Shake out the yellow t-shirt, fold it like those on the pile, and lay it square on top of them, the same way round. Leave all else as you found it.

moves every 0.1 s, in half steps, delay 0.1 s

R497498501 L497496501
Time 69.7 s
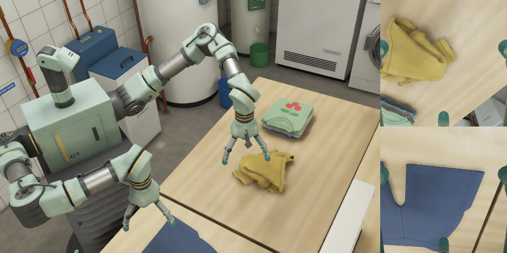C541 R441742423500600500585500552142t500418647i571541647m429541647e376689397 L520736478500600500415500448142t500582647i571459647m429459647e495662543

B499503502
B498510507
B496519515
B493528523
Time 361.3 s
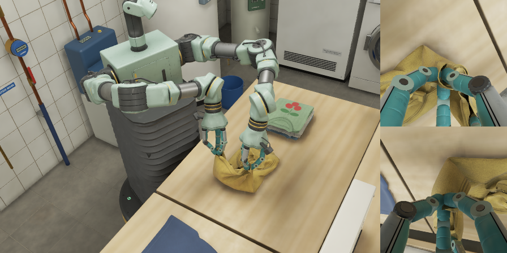C541 R498745494502593462596509526000t500493647i508503647m492504649e437672486 L524744472478595477440468427004t500505647i508492648m489493645e545686556

B479549500
B483540500
B488530500
B493517501
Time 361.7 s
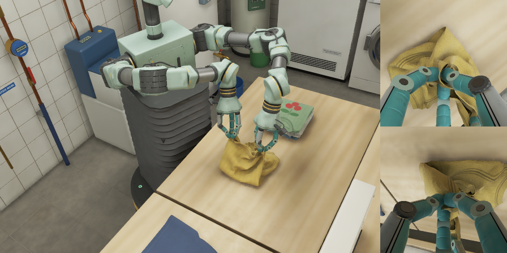C541 R512745515501593462596509525000t500493647i508503647m492504649e451672506 L538744493478595477440468427004t500505647i508492648m489493645e559686577

hold
hold
hold
hold
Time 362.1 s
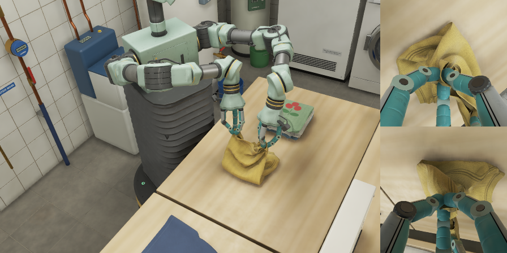C541 R514745516502593463596509526000t500493647i508503647m492504649e452672508 L539745495478595478440469426004t500505647i508492648m489493645e559686578

hold
hold
hold
hold
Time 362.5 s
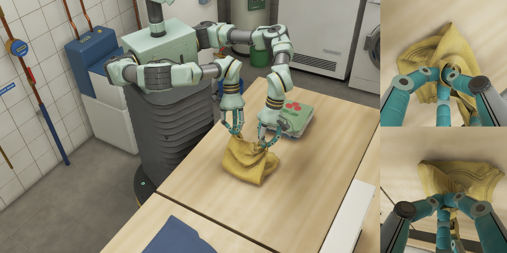C541 R514745517502593462596509526000t500493647i508503647m492504649e452672508 L539744495478595477440468427004t500505647i508492648m489493645e560686579

hold
hold
hold
hold
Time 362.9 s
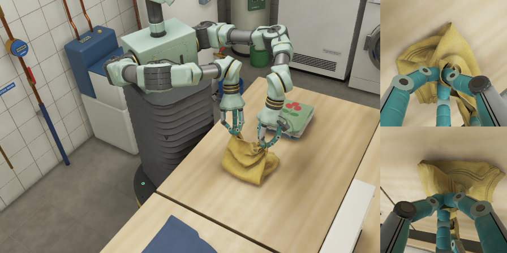C541 R514745516502593463596509526000t500493647i508503647m492504649e452672508 L539745495478595477440469427004t500505647i508492648m489493645e560686578

hold
hold
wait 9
R500500504497500501500 L503500503497500501500
R503504508497500503500 L511504505495500502500
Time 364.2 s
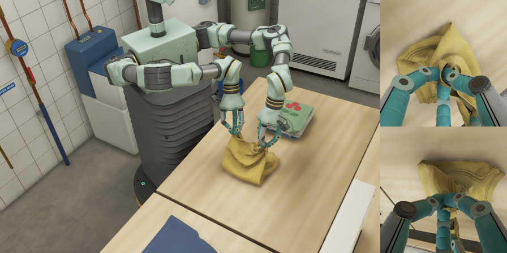C541 R514745516502593463596509526000t500493647i508503647m492505649e452672508 L539744495478595477440469427004t500505647i508492648m489493645e560686579

R508508512493500506500 L519508508494500504500
R509510515491500505500 L520510508491500505500
R512512518491500507500 L524514510491500507500
R512514518489500506500 L524518510489500506500
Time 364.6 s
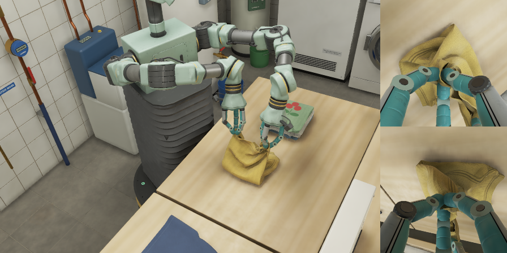C541 R516747518499591459596513525000t500493647i508503647m492505649e457672512 L543746496475593473441464428004t500505647i508492648m489493645e564689582

R514516519488502508500 L526520511488500508500
R514518519488502508500 L525522508488502508500
R513522521490502509500 L527526509488502508500
R513524521488500508500 L525526508488500508500
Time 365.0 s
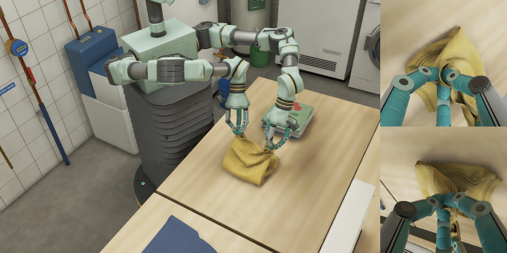C541 R518750521494588453595519524000t500493647i508503647m492505649e463673518 L547750497471590468442457431004t500505647i508492648m489493645e568693587

R512526518487500510500 L521526511488500508500
R511526515487500510500 L519526512486500507500
R512528513489502511500 L517528511486500507500
R510530513489502511500e536546528 L518532509488500508500
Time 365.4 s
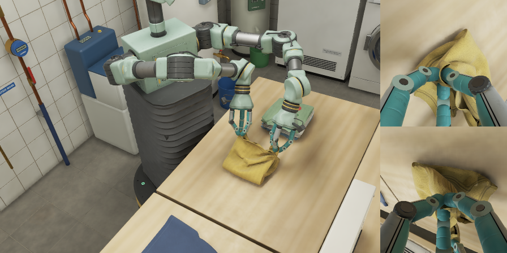C541 R521755524489584447594526521000t500493647i508503647m492505649e471676525 L551755498467586461444449435004t500505647i508492648m489493645e571700592

R510532513490502509500e532554522 L514532508488500508500
R509532510490500509500e530554521 L512530507488500508500
R509528510491500507500e526548521 L509528510489500506500
R507526509491500507500e525544523 L507524509491500507500
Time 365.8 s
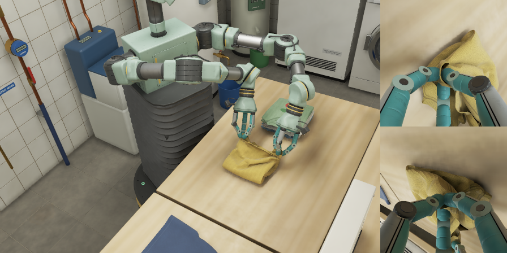C541 R523761526483580442592533519000t500493647i508503647m492505649e477683530 L555761499462581455447441439004t500505647i508492648m489493645e574707597

R505522509493502506500e519554512 L503522508491500505500
R503518508493502506500e512560503 L502518505494500504500
R500512504
L497502501497500501500
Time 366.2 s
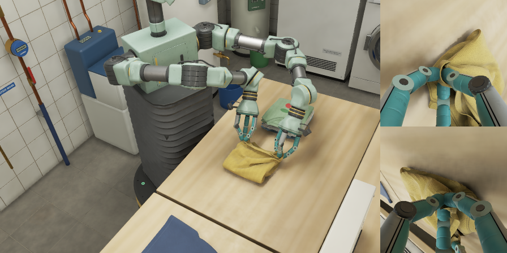C541 R524765527479576438591538516000t500493647i508503647m492505649e480692532 L556765501459577451449436442004t500505647i508492648m489493645e575712600

hold
R497496501 L497498503
hold
hold
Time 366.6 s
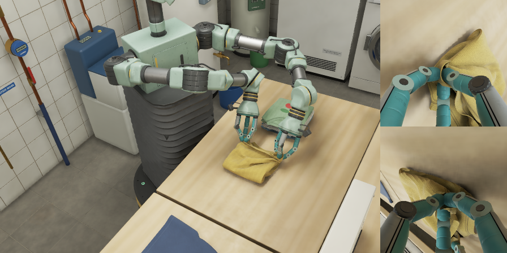C541 R525766527478575438591539516000t500493647i508503647m492505649e480694532 L556766501459576450450435443004t500505647i508492648m489493645e575713600

hold
hold
hold
hold
hold
hold
hold
hold
hold
hold
hold
hold
hold
hold
hold
hold
hold
hold
hold
hold
Rt500513493
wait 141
R497500501 L497500501
R498502504 L497504501
R498506504e501520498 L497508503
R498506504e502528496 L498508506
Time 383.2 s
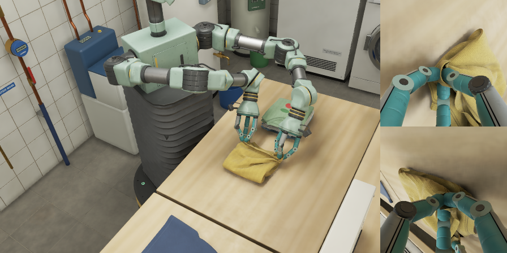C541 R525766527478575438591539516000t500493647i508503647m492505649e480694533 L556767501459576450450435443004t500505647i508492648m489493645e575713600

Re500522496
hold
R497498501
hold
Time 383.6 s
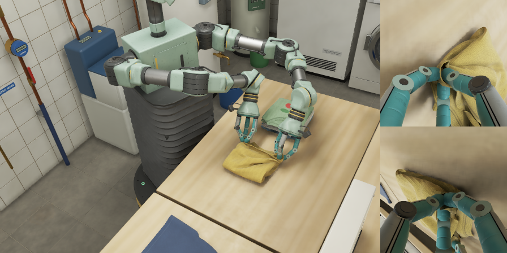C541 R525768528478575438591539516000t500493647i508503647m492505649e481697532 L556768501459576450450435443004t500505647i508492648m489493645e576714601

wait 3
Rt500510494i487494491m515491490 Lt500490494i487510491m508505495
Rt500500497i497500496m504497495 Lt500501497i497505495m502501498
Rt500489499i507506499m493504497 Lt500513499i507499498m495498501
Rt500486500i510507500m490505498 Lt500515500i509497500m493496502
Rt500487501i511508501m489506500 Lt500515501i510495501m493495503
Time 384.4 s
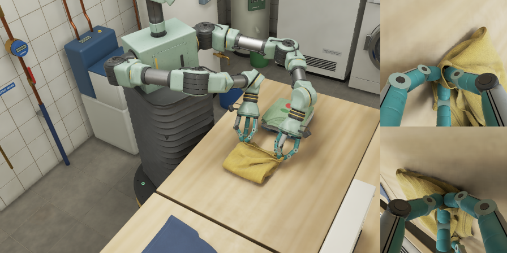C541 R525768528478575438591539516013t500484646i512507646m488507646e481697532 L556768501459576450450435443016t500515646i513492646m485492645e576714601

Rt500494501i507504501m493504501 Lt500506500i506497501m496497501
Rt500499500i502502500 Li502499500m499499500
Rm500500501 Lt500499500
Rm501500500
Rm501500500
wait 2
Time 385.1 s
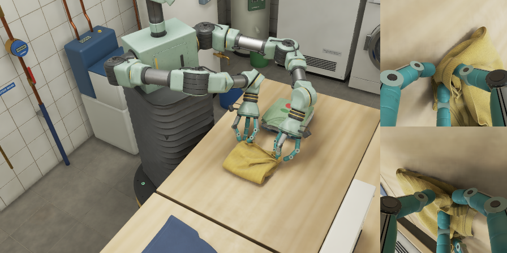C541 R525768528478575438591539516026t500479646i518511646m482511647e481697532 L556768501459576450450435443027t500521647i518490647m482489646e576714601

R501492507e502516501 L500492506
R508486518e501542498 L507484516
R511478522503500497500e502542496 L511476520503498499500
R508472518504502495500e500528496 L510472517505498498500
R504466510508504490500e494498489 L506468511510496496500
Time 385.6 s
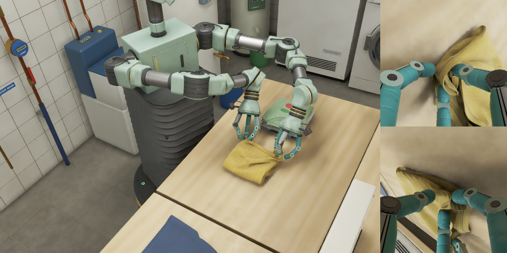C541 R526766530479576438591539516026t500479646i518511646m482511647e481701532 L558766503459576450450435442027t500521647i518490647m482489646e576713603

R501468507512506487500 L501468507516496493500
R499468502515506484500 L498466504518494492500
R499470502515506484500 L498468504519494490500
R497472501515506484500 L498472506519494490500
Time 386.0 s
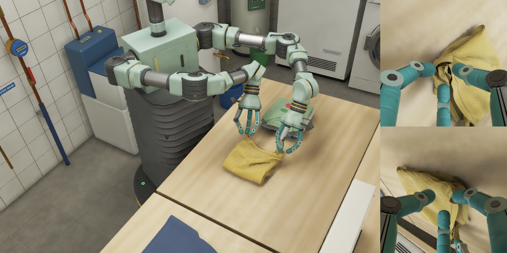C541 R528761532482581444594531515026t500479646i518511646m482511647e479699529 L559761505463581455450442436027t500521647i518490647m482489646e576707602

R497476503512506486500 L498476506519494490500
R497480501512506487500 L497478503516496493500
R497484501511504489500 L497482501513496495500
R496488498507504492500 L499486502510498496500
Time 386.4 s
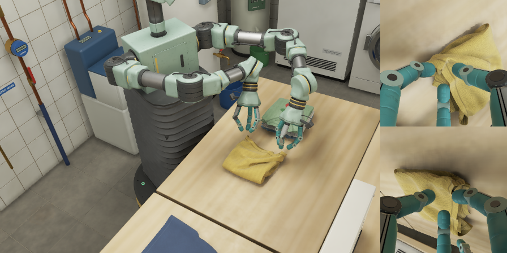C541 R528757532488587451597521514026t500479646i518511646m482511647e476697524 L559757506469588464449452428027t500521647i518490647m482489646e574700598

R496492498504502495500
hold
R497496501
hold
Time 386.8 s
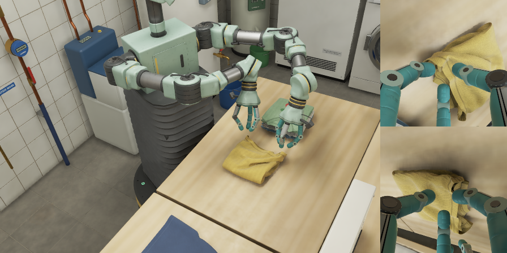C541 R528756532490589455598517513026t500479646i518511646m482511647e474696522 L559756506471590467449456426027t500521647i518490647m482489646e573698596

Rt500499500i501500500m499500500 Lt500501500i501499500m499500500
R496496500501502498500t500492500i507504500m493504500 L496496500502494501500t500508500i507496500m493496500
R496496498502506496500 L494496500504488502500
R496496498503510493500 L494496500507482503500i505497500
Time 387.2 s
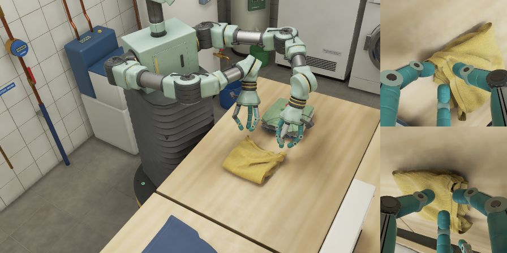C541 R528756532490589455598517513030t500477647i520512646m480512647e474696522 L560756506471590467450457425030t500523647i520488647m480489646e573698596

R497496497503512493500 L491496501510478502500
R495496496506514491500m499500500 L491496501512474503500
R495496496506516490500 L492496499512472503500
R495498496506518490500e489516485 L492496499514468503500
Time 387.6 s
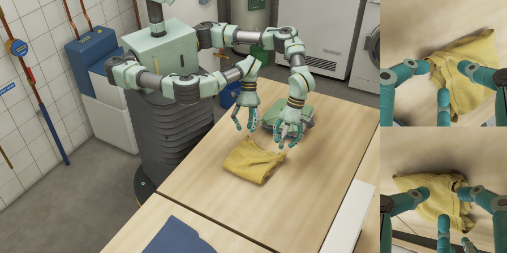C541 R528755531491590457599513506042t500471646i525515646m475515647e473696520 L559756506474591469461460417042t500529647i525486647m475486646e573696595

R495498496505518487500 L493494497516466504500
R495498496507520488500 L493494497516464504500
R495496496507520488500 L492496499517462505500
R495494496508522486500 L489498500517460505500
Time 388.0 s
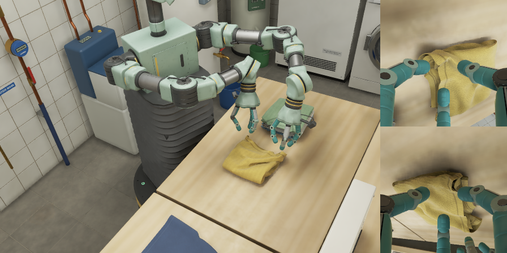C541 R527756531493592462600506495042t500471646i525515646m475514647e471697518 L558756505477593472480467408042t500529647i525486647m475485646e571694592

R496494494506522485500 L489498500517458505500
R496496494506522485500 L489498500517458505500
R496498494508522486500 L490496498519458506500
R497498492508522486500 L488496497519458506500
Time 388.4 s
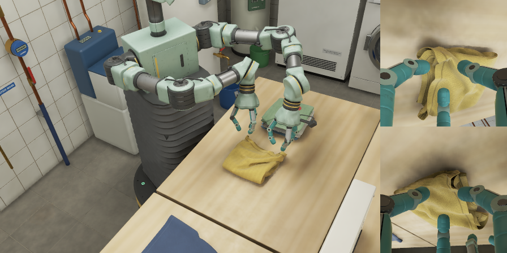C541 R527755530496594467598498482042t500471646i525515646m475514647e468697515 L557756505480595477506478403042t500529647i525486647m475485646e569693589

R499498493510522487500 L488496497517458505500
R499498493509520489500 L486496498514458502500
R497498492508518490500 L487498499513458499500
R497500492507516492500 L487500501513460499500
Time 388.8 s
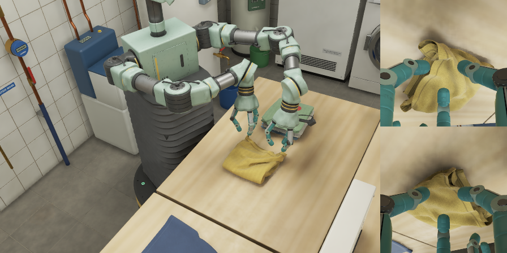C541 R527755528500596472594491468042t500471646i525515646m475514647e465697512 L555756505483597483532489406042t500529647i525486647m475485646e566691585

R499502493507516492500 L487502501512460498500
R501504492507516492500 L486502503511462500500
R502506490507514492500 L484504502511464500500
R502506490507514492500 L484504502511466500500
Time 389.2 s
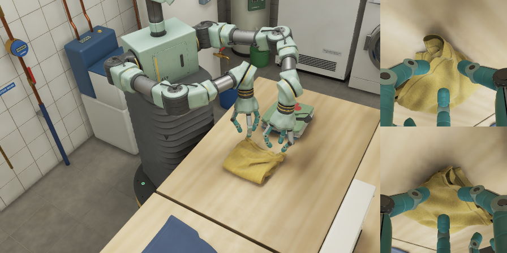C541 R528756527502597477590489458042t500471646i525515646m475514647e464698510 L554757505487598486555495416042t500529647i525486647m475485646e564690583

R502504490507512494500 L487504501509468499500
R501502492505512493500 L487502501509470499500
R501502492505510493500 L486502503507472499500
R500502494505510493500 L486502503507476499500
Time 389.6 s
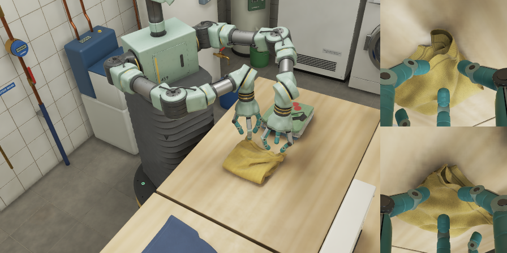C541 R529758525504598481585487450042t500471646i525515646m475514647e462701508 L551758505490599490572501431042t500529647i525486647m475485646e562690580

R500500496504508495500 L488502504507478499500
R501498498503506497500 L490500503504484500500
hold
hold
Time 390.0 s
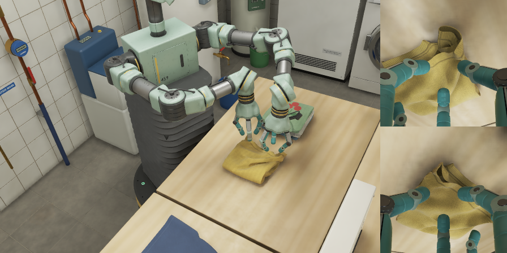C541 R529758524506598483583486446042t500471646i525515646m475514647e461701507 L550759505491599493580503440042t500529647i525486647m475485646e562689579

R497498501
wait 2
R496500500 L498500499
R496504498e504516502 L499504497500498500500
R494510498e503524499 L499510497500496500500
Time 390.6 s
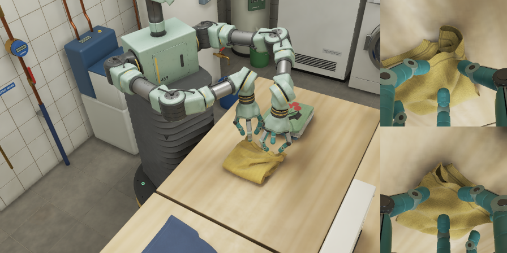C541 R529758524506598484582486445042t500471646i525515646m475514647e461702507 L550759505491599492581503441042t500529647i525486647m475485646e562690579

R495516496501500503500 L499514497
R493518495 L500516496497496501500
R495520496501500503500 L499522497497494501500
R494520498 L501522498497494501500
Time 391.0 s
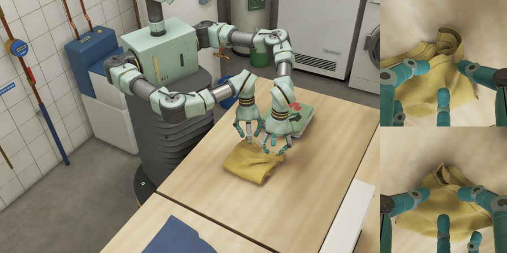C541 R529761523505599484583487445042t500471646i525515646m475514647e461705507 L550761504491599492582503442042t500529647i525486647m475485646e561691578

R496520498501502503500 L501520498497494501500
R496522500 L498520499497494501500
R496522500 L496520500498496499500
R495520502 L495520502
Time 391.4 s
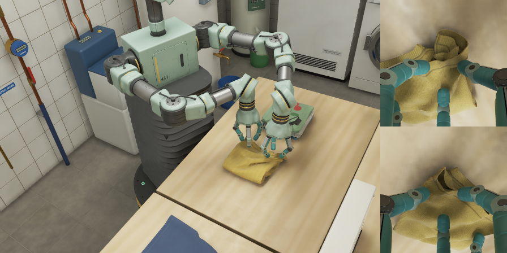C541 R529766523503599485582489444042t500471646i525515646m475514647e461708507 L551766503490599490584503446042t500529647i525486647m475485646e562695579

R495518502 L495520502
R497516501 L495518502
R497514501 L496516498
R498512499 L497512497
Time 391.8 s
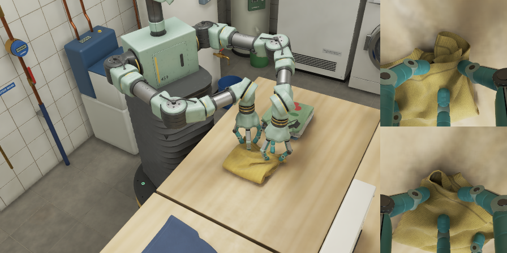C541 R528770523503599485582489444042t500471646i525515646m475514647e461710507 L550770504491599490584502446042t500529647i525486647m475485646e562697579

R498510499 L498510499
R498508499 L497506501
hold
hold
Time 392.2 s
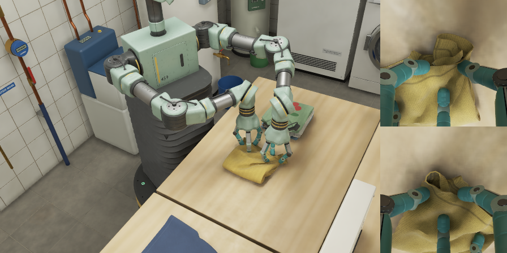C541 R529772523503599485582489444042t500471646i525515646m475514647e461712507 L550772503491599490584502446042t500529647i525486647m475486646e562698578

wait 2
R497498501
R497500501 L497500501
R497504501 L496502500
R498506499 L496504500m500500501
R498506499 L496506500
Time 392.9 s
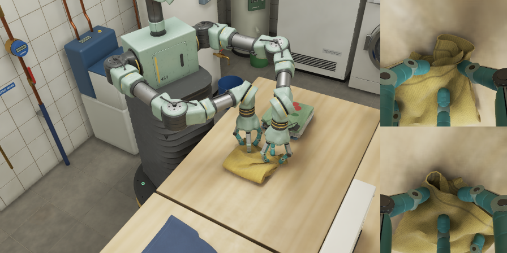C541 R529773523503599485582489444042t500471646i525515646m475514647e461713507 L550773503491599490584502446042t500529647i525486647m475486646e562699578

R498504499
R496504498t500499501
hold
L497504501
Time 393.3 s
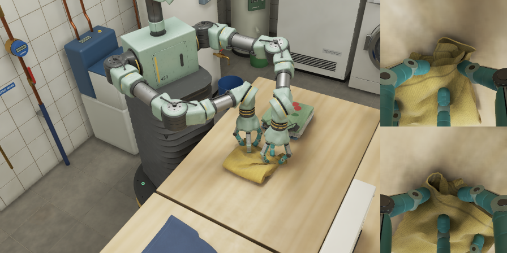C541 R528773523503599485583489445041t500472646i525515646m475514647e461713508 L550773503491599489584502446042t500529647i525486647m475486647e562699578

R498504499t500498501 Lm499499500
L497506501
hold
Rt500497501
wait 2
R498504499503500499500t500503501i496498500m505497500 Lt500496500i496502500m504502500
R496504498507500499500t500504501 L496504500505500498500
R497504497509500499500t500504500i496498500m505497500 L496504500509500495500t500496500i496502500m505502500
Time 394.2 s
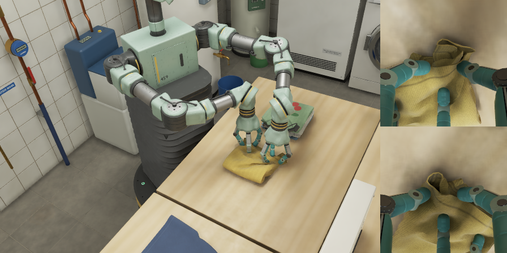C541 R529773523503599486583490444038t500473646i523514646m477513647e461713508 L550773503491599489584502446039t500527646i523486646m476486647e562699578

Rt500505500i496497500m505497500 L496504500t500496500i496503500m505503500
R498504499504500500500t500505500m505497499 Lt500496500m505503500
Ri496497500m505497499 Lt500496500i496503500m505503500
Rt500505500i496497500m505497499 Lt500495500i496502500m505504499
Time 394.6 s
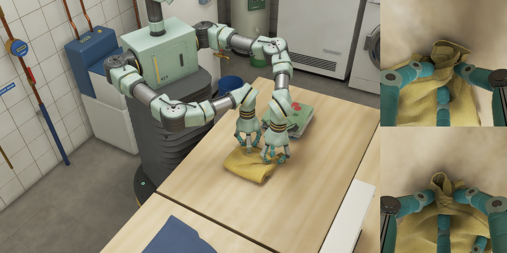C541 R528773523502599490583492444028t500479647i519512647m480512647e460714507 L550773503493599492584502446031t500523647i519489646m479487647e560698576

Rt500505500i496497500m501499500 Lt500495500i496502500m506504499
Rt500505500i496497500 Lt500495500i496503500m501501499
Rt500505500i495497500 Lt500499500i496503500
Rt500506500i495497500 Li495503500
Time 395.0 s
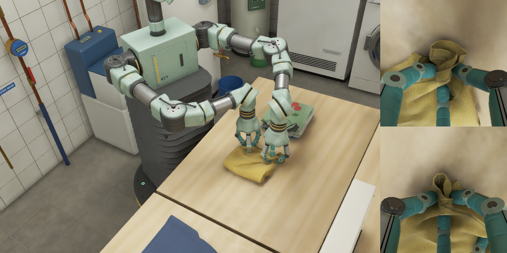C541 R529773523503599490583492444022t500483647i516509647m481512647e460714507 L550773503493599492584502446024t500520647i516491647m481488647e560698576

Rt500506499i494496499 Li495503500
R498506499t500501499i494496499 Li494504499m500501500
Ri494496499 L497506503i494504499
R498504499i494495499 Li494504499
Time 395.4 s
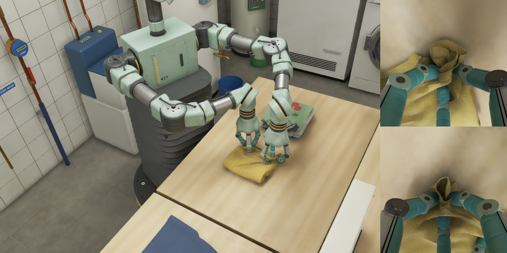C541 R529773523503599490583492444018t500485647i512508648m480512647e460714507 L550773503493599492584502446022t500521647i511493648m481488646e560698576

Rt500501499i497497498m502499499 Li494504499
Rt500505498i493495496m506496497 Li494504499
Rt500509496i490493493m511494495 Li494505499
Rt500510496i488492493m512493495 Li493505498
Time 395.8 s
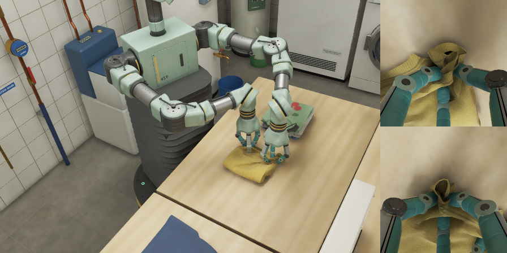C541 R529773523503599490583492444015t500485646i510506647m482510646e460714507 L550773503493599492584502446019t500521647i507494648m481489646e560698576

Lt500498500i496504498
Ri490493494 Lt500494498i493506495m505503498
Lt500491496i489508492m510506496
Lt500490496i488509491m511507495
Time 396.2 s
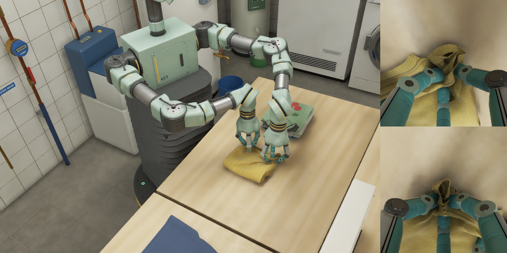C541 R529774523503599490583492444010t500487646i508506646m485509645e460714507 L550773503493599492584502446015t500520647i504496647m482489646e560698576

hold
hold
hold
Rt500510495i487491491m511493494 Lt500490495i486509490m511506494
Rt500511494i485490490m513492493 Lt500489495i485510489m513507493
Lt500489495
R497504503 Li485510489
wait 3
R497502501
hold
hold
R495498502 L499498502
R496492500 L497492501
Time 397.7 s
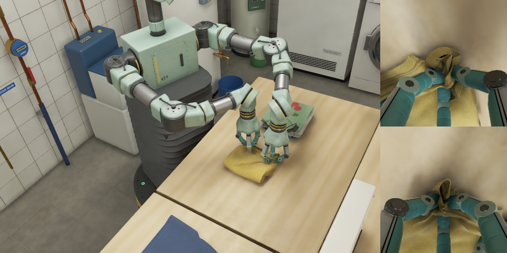C541 R529774522503599490583492444009t500488645i507506646m486508645e460714507 L550774503493599493584502446009t500516645i502497646m485492644e560699576

R496486500 L497486501
R496480500 L497480501
R496476500 L497476501
R497474501t500511495 L496472500
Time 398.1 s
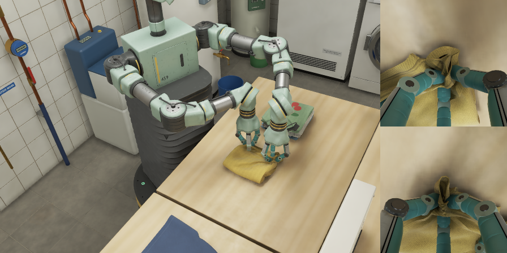C541 R528771522503599490583492444008t500488645i507506646m487508644e460712506 L550771503493600493584502446008t500516645i502497646m485492644e560697576

R497474501 L496472500
R497474501 L496474498
R496476500i486489490 L496478498
R496482498t500511494 L496482498
